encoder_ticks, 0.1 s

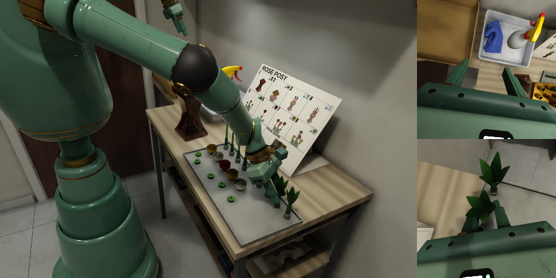R joints 68 51 -117 68 60 -60 138, 461 -539 850, 21 -53 -82, -92 -38 1, 30. L joints 84 48 -75 94 101 -98 68, 566 261 1162, 38 -4 -93, -12 -99 0, 70. Torso joints 458. Base. Camera -7 -906 1393, 45 72 -53, 85 -52 1
2820,2627,715,2821,2735,1364,3613,30,3002,2589,1199,3119,3194,932,2827,70,458,0,0,2048

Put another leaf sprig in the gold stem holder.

2821,2627,715,2822,2736,1363,3612,0,3002,2589,1199,3120,3194,932,2827,70,458,0,0,2048
